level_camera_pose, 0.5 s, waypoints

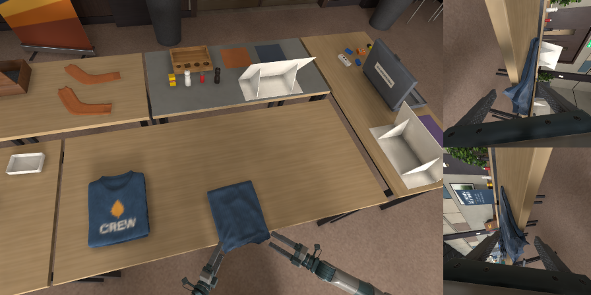R 345 1237 189, -79 28 55, 9 94 -34, 95. L 84 1248 136, 45 27 85, -8 -94 34, 115. Base. Camera 1253, 6 86 50, 100 -7 0
R586809297421528555509594466095 L521812284545527585492406534115 B500500500

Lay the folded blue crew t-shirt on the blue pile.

R577812306421526555508594467095 L525815298545526585492406533115
